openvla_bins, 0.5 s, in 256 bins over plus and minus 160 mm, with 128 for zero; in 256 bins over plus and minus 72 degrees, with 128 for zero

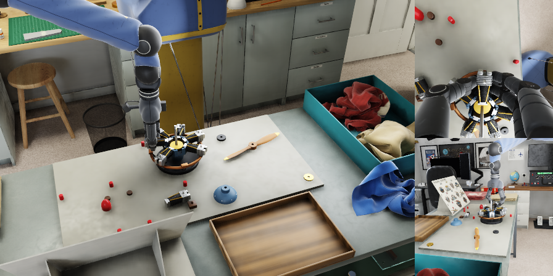R -182 10 1454, -2 79 61, -12 -61 78, 23, tips 0 -23 175, 15 23 178, -15 22 177. Base. Camera 1014, -1 -78 -62

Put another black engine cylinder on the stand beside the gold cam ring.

128 131 131 128 128 128 14 128 128 128 128 128 128 128 128 128 128 128 128
